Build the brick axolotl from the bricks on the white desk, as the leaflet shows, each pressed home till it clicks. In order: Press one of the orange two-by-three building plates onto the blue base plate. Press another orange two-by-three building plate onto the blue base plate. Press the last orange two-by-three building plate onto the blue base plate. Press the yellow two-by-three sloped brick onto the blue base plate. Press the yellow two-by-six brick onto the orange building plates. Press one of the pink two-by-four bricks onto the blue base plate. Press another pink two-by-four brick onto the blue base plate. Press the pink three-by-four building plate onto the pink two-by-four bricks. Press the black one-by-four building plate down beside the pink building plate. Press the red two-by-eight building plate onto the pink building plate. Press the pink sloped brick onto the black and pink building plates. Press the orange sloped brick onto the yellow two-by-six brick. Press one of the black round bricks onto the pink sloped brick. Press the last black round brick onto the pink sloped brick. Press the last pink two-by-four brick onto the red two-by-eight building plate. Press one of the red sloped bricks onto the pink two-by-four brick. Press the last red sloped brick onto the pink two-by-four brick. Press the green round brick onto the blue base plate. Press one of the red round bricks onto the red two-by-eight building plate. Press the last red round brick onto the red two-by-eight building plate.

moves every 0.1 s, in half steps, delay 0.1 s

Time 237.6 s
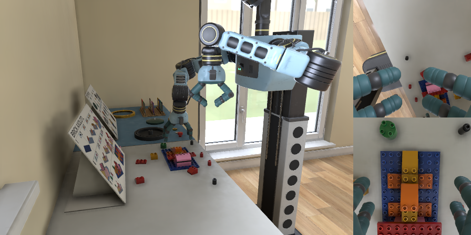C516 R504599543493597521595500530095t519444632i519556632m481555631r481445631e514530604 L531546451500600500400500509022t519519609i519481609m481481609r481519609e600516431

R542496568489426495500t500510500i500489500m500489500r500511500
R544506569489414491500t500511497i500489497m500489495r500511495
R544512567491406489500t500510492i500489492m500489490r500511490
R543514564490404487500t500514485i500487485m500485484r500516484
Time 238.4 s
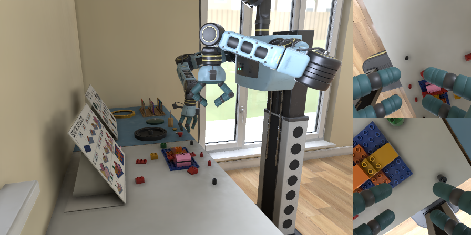C516 R516602563493600502525500597038t519473611i519527612m481527611r481473611e516524634 L531546451500600500400500508022t519519609i519481609m481481609r481519609e600516431

R546520567498412484500t500504498i500494497m500494497r500506497
R543526564500422486500t500503499i500498498m500497499r500503499
R536536550501444490500i500498499
R526540535501466494500
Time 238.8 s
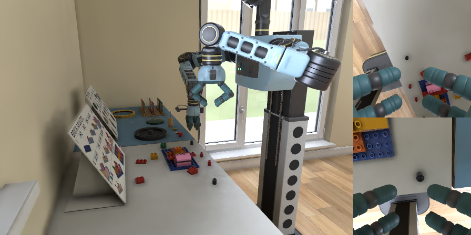C516 R523606573501600500479500598029t519478609i519523609m481523609r481477609e519523644 L531546452500600500400500509022t519519609i519481609m481481609r481519609e600516431

R514530521502484496500i500499500
hold
hold
hold
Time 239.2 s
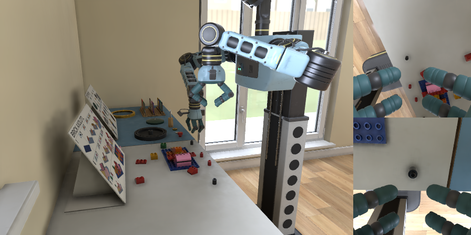C516 R525610576503600501472500596028t519478609i519522609m481523609r481477609e520524645 L531546452500600499400500509022t519519609i519481609m481481609r481519609e600516431

hold
R504516502t500510500i500489500m500489500r500511500e497504494
R506530503t500502499i500497498m500497498r500503498e497508490
R509546505498500502500t500503500i500496500m500496500r500504500
R509550505t500505500i500495500m500495500r500505500
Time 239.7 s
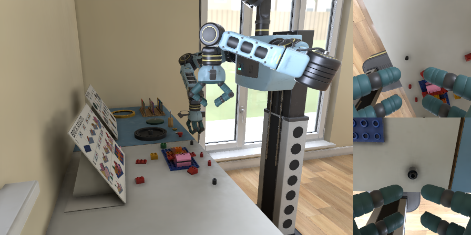C516 R525614576502600501472500596019t519482609i519517608m481518609r481482609e520526644 L531546451500600499400500509022t519519609i519481609m481481609r481519609e600516431

R509548505t500505501i500496501m500495501r500504501
R506542501t500505500i500495500m500495500r500505500
R504530502t500501499i500498499m500498499r500502499
R502520502500500500500t500502499i500496498m500496498r500504498
